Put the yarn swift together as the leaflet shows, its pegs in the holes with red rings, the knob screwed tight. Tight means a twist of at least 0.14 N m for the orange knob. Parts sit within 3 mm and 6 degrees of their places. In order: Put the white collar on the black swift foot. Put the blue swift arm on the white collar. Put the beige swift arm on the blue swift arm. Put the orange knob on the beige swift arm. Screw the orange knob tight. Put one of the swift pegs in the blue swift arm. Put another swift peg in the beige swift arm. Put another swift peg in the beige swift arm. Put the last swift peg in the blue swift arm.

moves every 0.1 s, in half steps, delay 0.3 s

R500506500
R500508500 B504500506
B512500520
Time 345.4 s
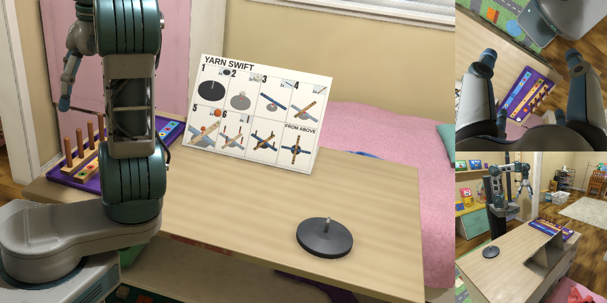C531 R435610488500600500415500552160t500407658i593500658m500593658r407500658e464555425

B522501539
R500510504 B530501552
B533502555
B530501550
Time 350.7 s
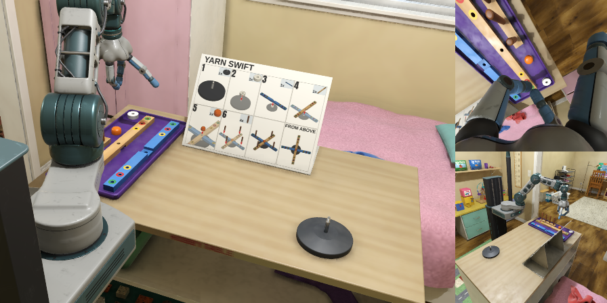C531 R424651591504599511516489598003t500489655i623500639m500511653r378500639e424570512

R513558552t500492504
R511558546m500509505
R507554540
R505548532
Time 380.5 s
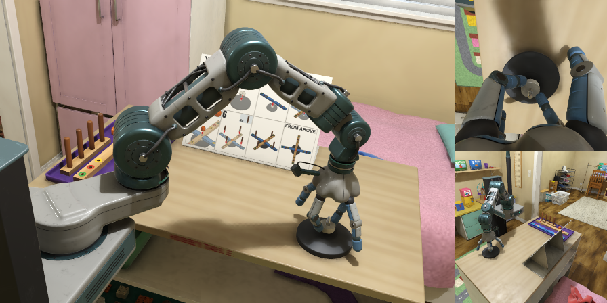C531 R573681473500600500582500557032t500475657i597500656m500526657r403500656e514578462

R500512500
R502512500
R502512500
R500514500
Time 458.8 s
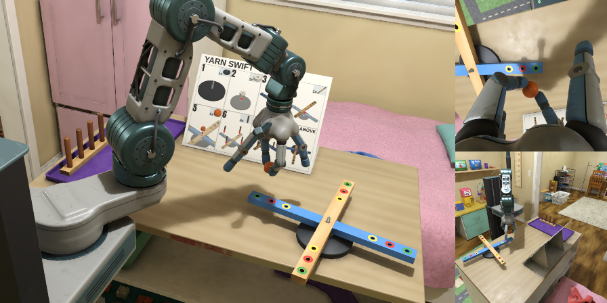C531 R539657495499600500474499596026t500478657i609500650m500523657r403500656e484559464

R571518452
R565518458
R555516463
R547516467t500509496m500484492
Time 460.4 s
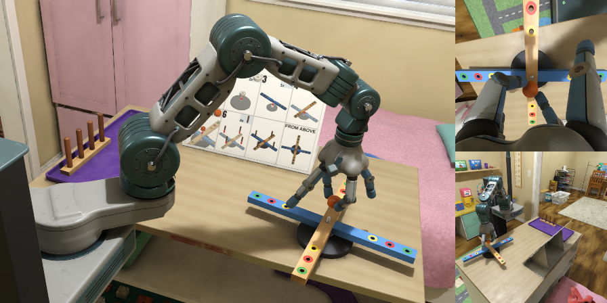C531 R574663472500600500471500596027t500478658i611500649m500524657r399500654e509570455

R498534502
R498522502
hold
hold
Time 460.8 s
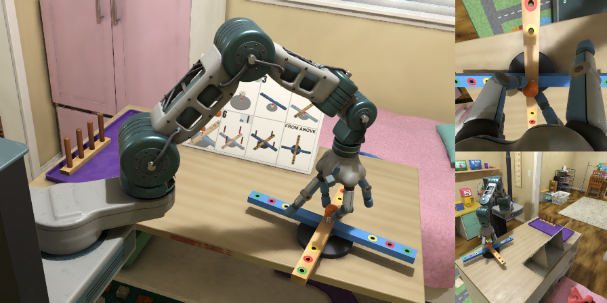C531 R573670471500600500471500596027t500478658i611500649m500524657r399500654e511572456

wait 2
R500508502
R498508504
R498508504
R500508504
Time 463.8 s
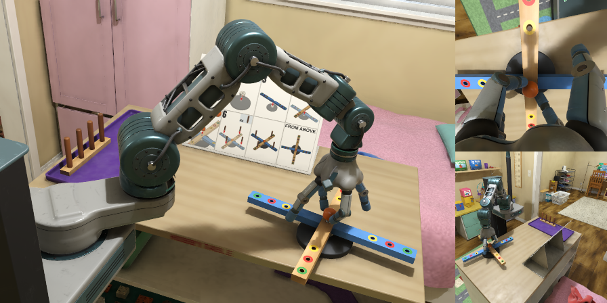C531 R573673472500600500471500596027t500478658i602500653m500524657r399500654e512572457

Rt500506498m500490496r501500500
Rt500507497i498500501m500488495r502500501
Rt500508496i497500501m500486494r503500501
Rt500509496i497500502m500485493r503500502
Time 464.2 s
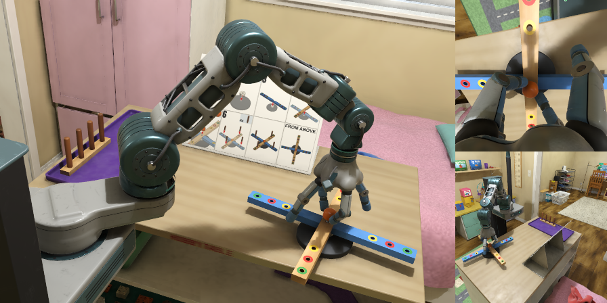C531 R573673472500600500471500596027t500478657i602500654m500524657r398500654e512573457

Rt500510496i497500501m500483493
R500508500m500482492r502500501
hold
Rt500509496m500486493
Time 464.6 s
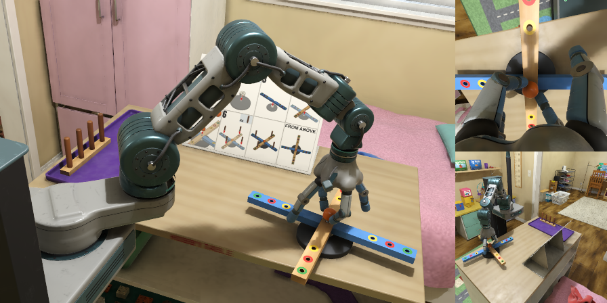C531 R573673472500600500471500596026t500478657i599500655m500523657r401500655e512573457

R500510500500510500500t500506498i499500501m500491497r501500500
R500510500500524500500t500505498i501500500m500493497r499500499
R500510500500538500500t500506498i502500499m500492497r497500499
R500510500500550500500t500507497m500489495r498500499
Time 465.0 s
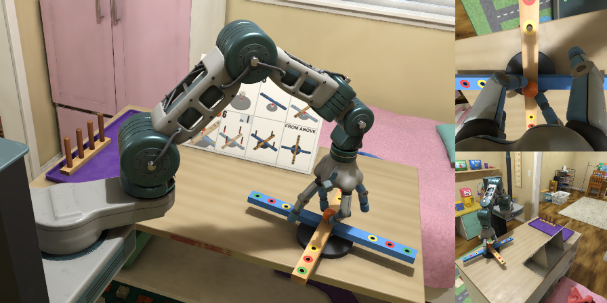C531 R573673472500600500472500596026t500478657i597500655m500523657r403500656e512573457

R500510500500564500500t500508497i501500500m500488495
R500510500500576502500t500509496i499500501m500486494r501500501
R500510500500582502500t500510496m500484493r501500501
R500510500500584500500t500511495m500482491
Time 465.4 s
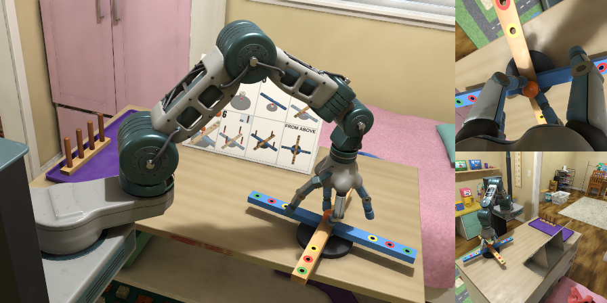C531 R573674472500600500504500600027t500478658i599500655m500523657r401500655e512573457

R500510498500584500500r501500500
R500512498500584500500
R500512498500584500500r501500500
R500510496498584500500
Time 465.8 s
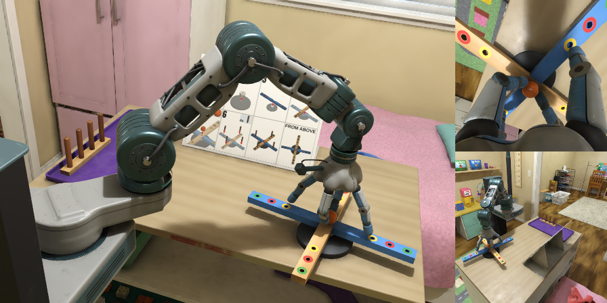C531 R573674473500600500560500580026t500478657i598500656m500523657r402500656e512574459

R500510496500584500500
R500512494500584500500
R498510494500584502500
R498510494500586502500
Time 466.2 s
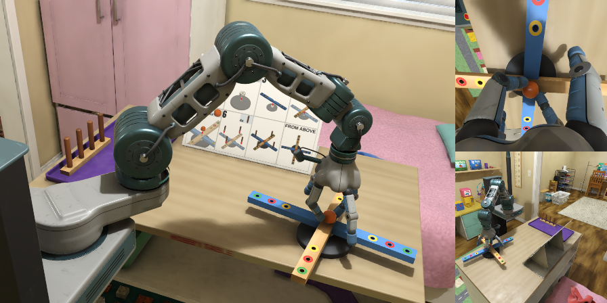C531 R573674473500600500596500529026t500479657i598500656m500524657r403500656e511575461

R496512494500586502500
R496512494500584502500
R496510494500584502500
R494510494500584502500
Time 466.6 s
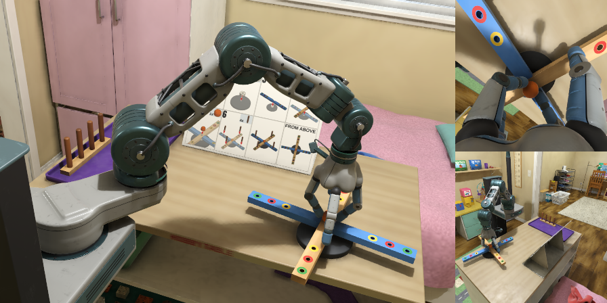C531 R573674473500600500594500467026t500479657i598500656m500524657r403500656e511575462

R494512494500584502500
R492512494500584502500
R492512494498584502500
R492512496498584502500
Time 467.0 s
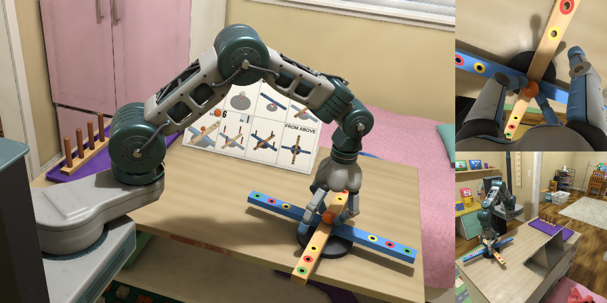C531 R574674473500600501557500418026t500479657i598500656m500523657r403500656e510576463

R490512496500584502500
R490510496500584502500
R490512498500584502500
R492512500500584502500i499500500m500484493
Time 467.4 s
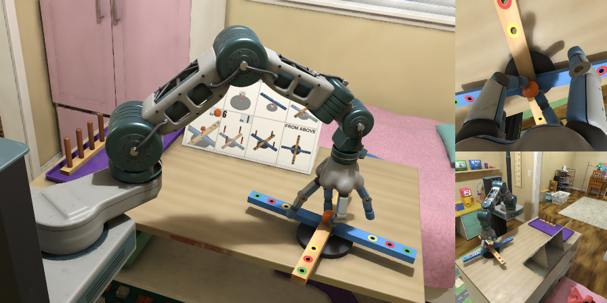C531 R574675472501600500498500400026t500478657i598500656m500523657r403500656e510578464

R492512500500584502500
R492512502500580502500
R492512502500564502500
R492512502500546502500
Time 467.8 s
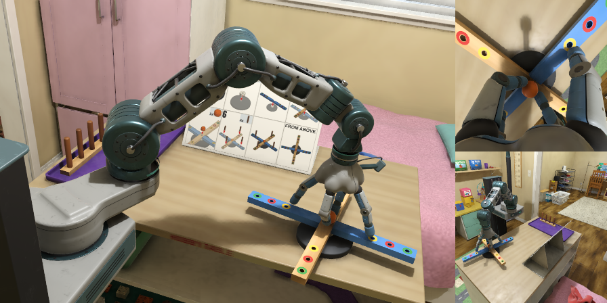C531 R574675472501600501439501421026t500477657i597500656m500522656r403500656e509578465

R494512504500524502500
R494512504
hold
hold
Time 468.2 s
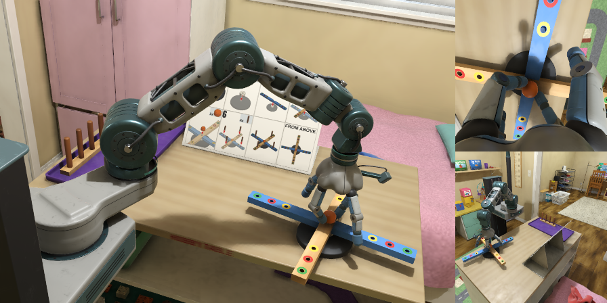C531 R574675472501600501411501454026t500477658i597500656m500522657r403500656e508579465

R496510504
R496510502
hold
hold
hold
hold
hold
Rt500511495m500487494
Rt500510496m500488495
Rt500509496m500489495
Rm500490496
hold
Rt500508497m500491496
hold
hold
hold
Rm500492497
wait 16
R500502500500500500500t500504498m500496498
Rt500499500m500499500
Rt500498500m500502500
Rt500496500m500504500
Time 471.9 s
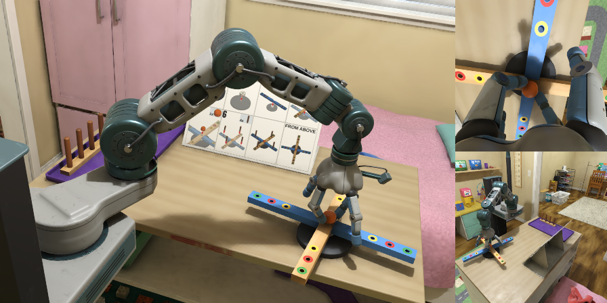C531 R574675472500600501411501455027t500477658i597500656m500523657r403500656e509579465

Rt500496500
Ri502500499r498500499
Ri513500493r487500493
Ri518500490m500501500r485500492
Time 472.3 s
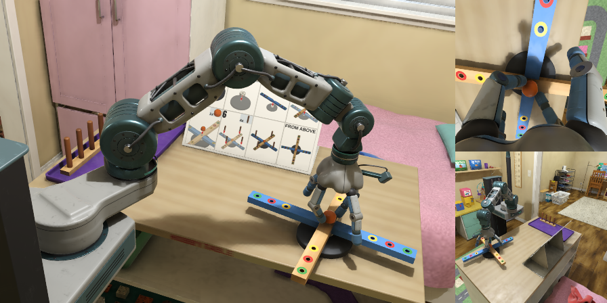C531 R574674472501600501410501456031t500475658i597500656m500525657r403500656e508579465

Ri518500489r485500491
Ri515500489r486500490
Ri511500491r488500490
Rr490500492
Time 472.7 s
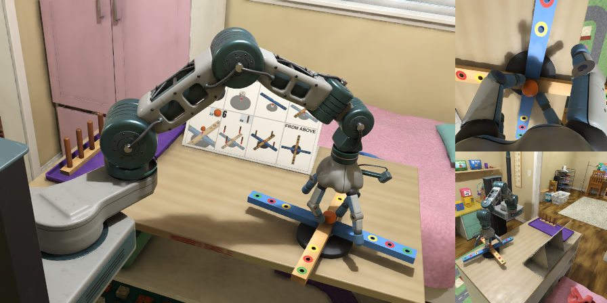C531 R574674472500600501410501455037t500471658i606500651m500527657r394500651e508579465

Ri504500496
Ri502500498
hold
hold
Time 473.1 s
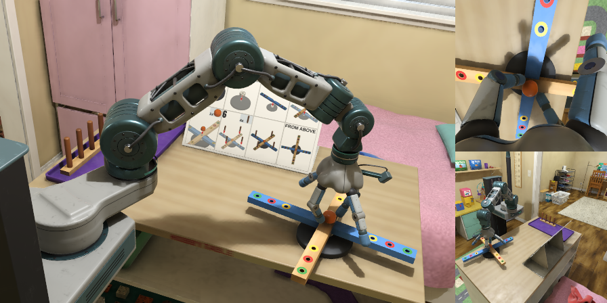C531 R574674472500600501411501455037t500471658i622500640m500528657r379500641e508579465

hold
R500508500500486500500
R500508500500462500500
R500508500500444500500
R500508500500438500500
R500508500500438500500
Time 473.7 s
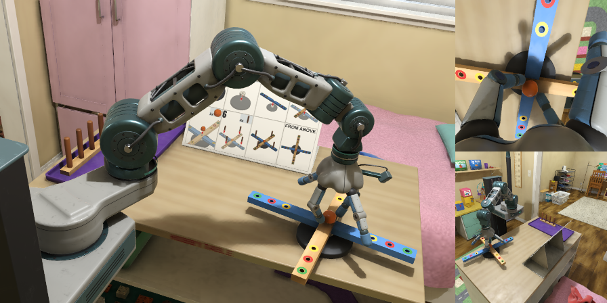C531 R574674472500600501412501452037t500471658i623500638m500528657r376500638e508579465

R500508500500438500500
R498508500500438500500
R500508500500440500500
R500506500500440500500
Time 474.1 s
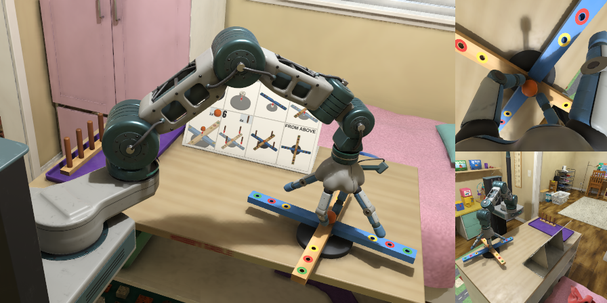C531 R574674472500600501441501419037t500471658i623500638m500528657r376500638e509578464

R500506500500438500500
R500508500500438500500
R502508500500438500500
R500508500500438500500
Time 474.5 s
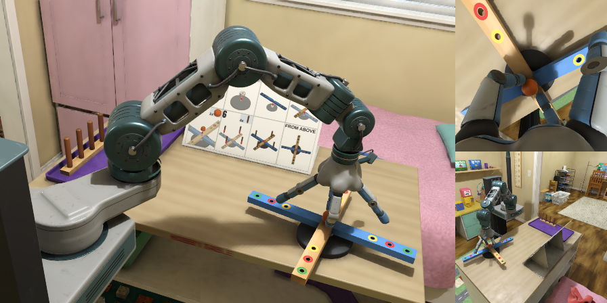C531 R574674472500600501484501401038t500471658i623500638m500528657r376500638e509578464

R500508500500440500500
R500508500500440500500
R500508500500438500500
R500508500500438500500
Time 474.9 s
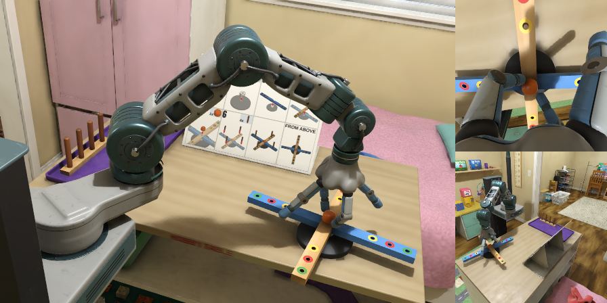C531 R574674472500600500530501405038t500471658i623500638m500528657r376500638e510577463

R500508498500440500500
R498508500500440500500
R498508500500438500500
R500506500500438500500
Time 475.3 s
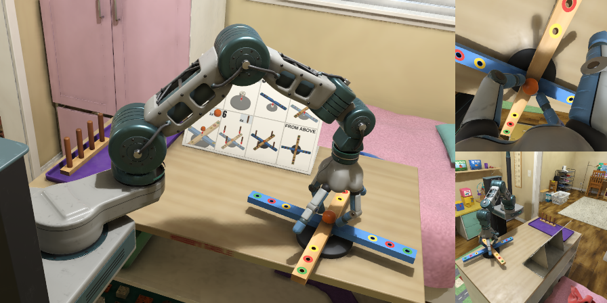C531 R574674472500600500570500428038t500471658i623500638m500528657r376500638e511576462

R500508500500438502500
R500508500500438502500
R500508500500440500500
R500508500500440500500
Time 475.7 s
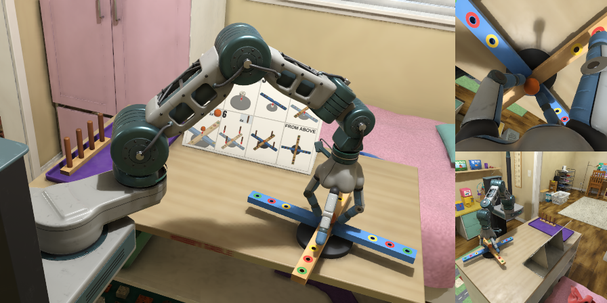C531 R574674472500600500594500467038t500471658i623500638m500528657r376500638e511575461

R500508500500440500500
R500508502500438500500
R500508500500452500500
R500508500500478500500
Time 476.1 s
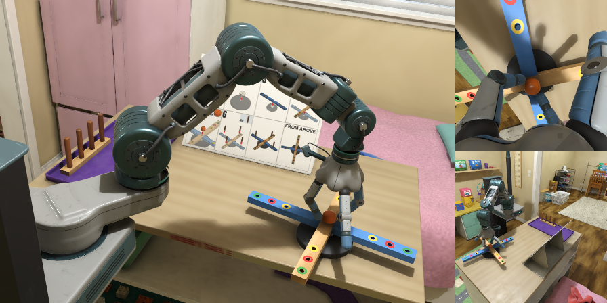C531 R574674472499600500599501513038t500471658i623500638m500528657r376500638e512575461

hold
R500508500500500500500
hold
hold
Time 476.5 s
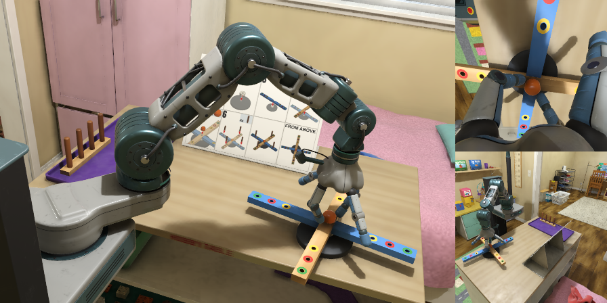C531 R574674472499600500589501545038t500471658i623500638m500528657r376500638e512575460

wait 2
Rt500506500m500495500
hold
Rt500506500m500495500
Rt500506500m500499500
Rt500503498m500496498
Rt500506497i497500503m500492496r503500502
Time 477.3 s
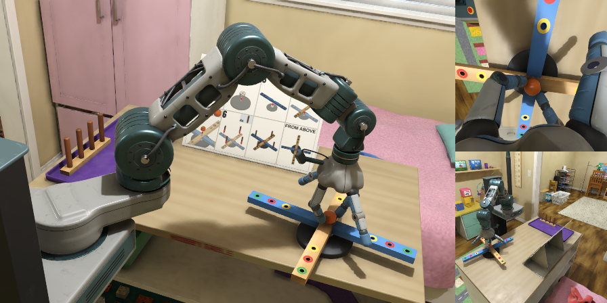C531 R574674472499600500589501545029t500476658i623500638m500525658r376500638e512575460

R502508502t500506496i494500505m500489495r507500506
Ri493500506m500490496
Ri493500505r507500505
R500506500i493500505r507500505
Ri493500505r507500505
Ri493500505r507500505
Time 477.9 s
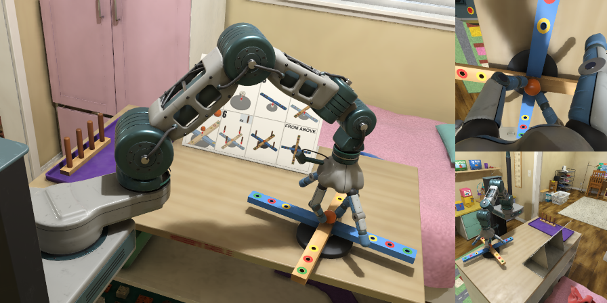C531 R574674472499600500590501545027t500478657i619500642m500524657r381500643e512575460

Ri493500505r507500505
Ri493500504r507500504
Ri493500504r507500504
Ri492500504r507500504
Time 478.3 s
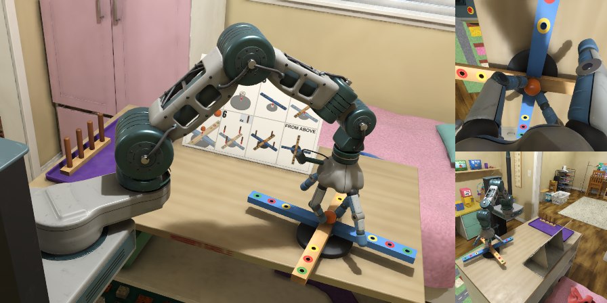C531 R574674472499600500589501545027t500478657i611500648m500523657r389500648e512575460

Ri493500504r507500504
hold
hold
hold
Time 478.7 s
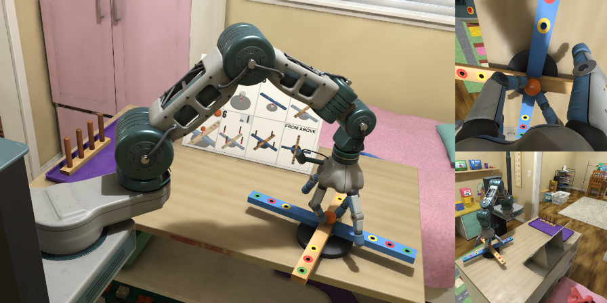C531 R574674472499600500589501545027t500478657i603500653m500523657r397500653e512575460

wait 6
R500506500500506500500
R500506500500520500500
R500506500500528500500
R500506500500530500500
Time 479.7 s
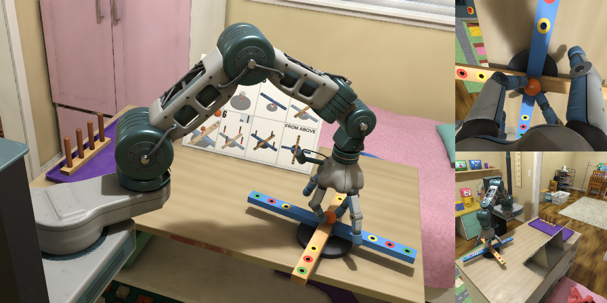C531 R574674472499600500589501545027t500478657i598500656m500523657r402500656e512575460

R500506500500532500500
R500506500500532500500
R500506500500532500500
R502506500500530500500
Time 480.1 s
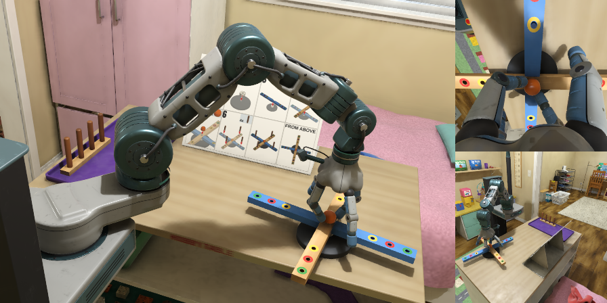C531 R574674472499600500596501528027t500477657i598500656m500523657r402500656e512575460

R500506500500530500500
R500506500500530500500
R500506500500532500500
R500506500500532500500
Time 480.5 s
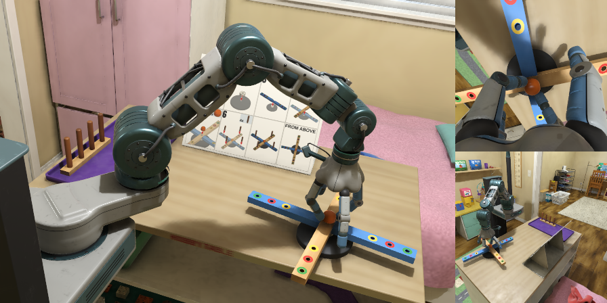C531 R574674472499600500600501505027t500477657i598500656m500523657r402500656e512576461

R498506500500530498500
R500506500500530498500
R500506500500530500500
R498506500500530500500
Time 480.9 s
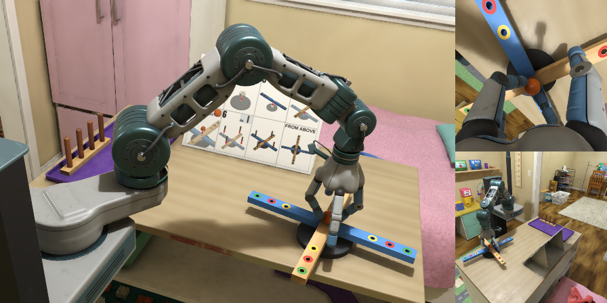C531 R573674472499600500598501481027t500477657i598500656m500523657r402500656e512576461

R498506500500530500500
R500506500500532500500
R500506500500524500500
R500506500500512500500
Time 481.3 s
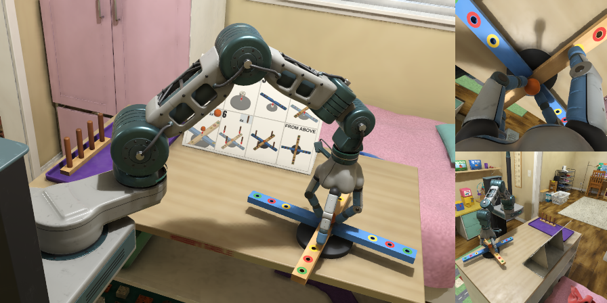C531 R573674472499600500592501460027t500477657i598500656m500523657r402500656e511576462

hold
hold
R500506500500504500500
R500506500500528500500
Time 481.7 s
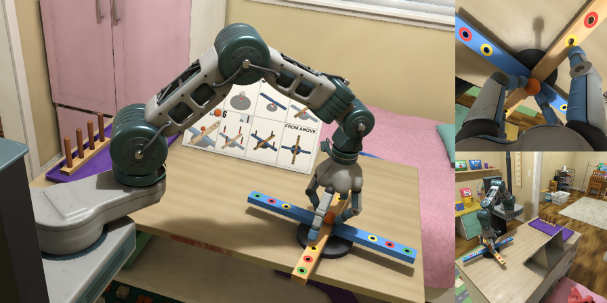C531 R573674472499600500583501445027t500477657i598500656m500523657r402500656e511576462

R500506500500554500500
R498506500500566500500
R500506502500568500500
R500506502500568500500
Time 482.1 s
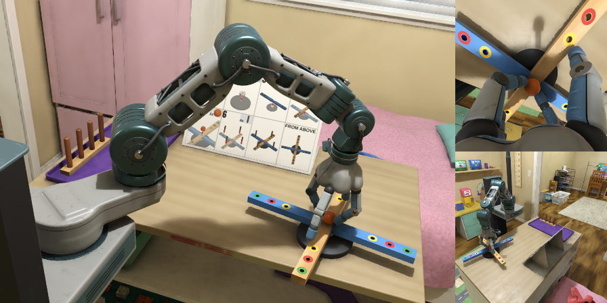C531 R573674472499600500578501438027t500477657i598500656m500523657r402500656e510576462

R500506500500568500500
R500506500500568500500
R500506500500568500500
R500506500500568500500
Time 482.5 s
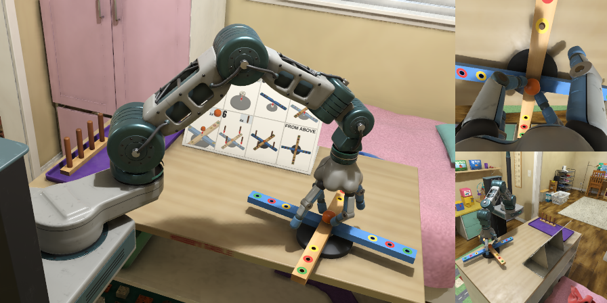C531 R573674472499600501538501408027t500477657i598500656m500523657r402500656e510577463

R500506502500568500500
R500506500500568500500
R500506500500568498500
R502506500498568500500
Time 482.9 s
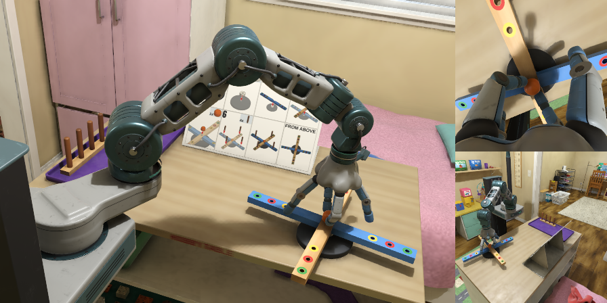C531 R573674472499600501488501401027t500477657i598500656m500523657r402500656e509577464

R500506502500568500500
R500508502500564500500
R500506500500540500500
hold
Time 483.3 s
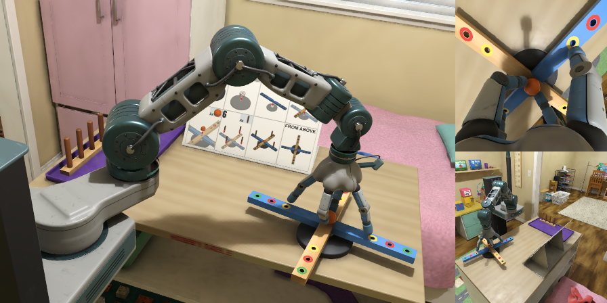C531 R573674473500600501441501419027t500477657i598500656m500523657r402500656e508578465

hold
hold
R500502500500500500500t500504499m500496499
Rt500501500m500501500
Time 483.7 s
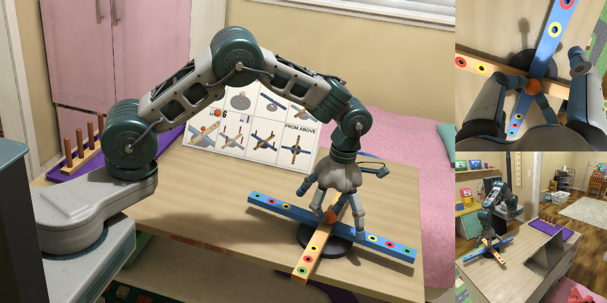C531 R573674473500600501419501441027t500477657i598500656m500523657r402500656e508578465

Rt500498500m500502500
Rt500496499m500504499
hold
Rt500497500i502500499m500502500r498500499
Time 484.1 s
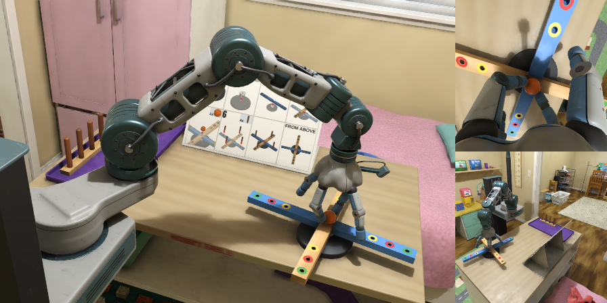C531 R573673473500600501420501441029t500477658i598500656m500524658r402500656e508578465

Ri513500492r487500492
Ri515500491m500501501r482500489
Ri517500489r480500487
Ri512500492r486500490
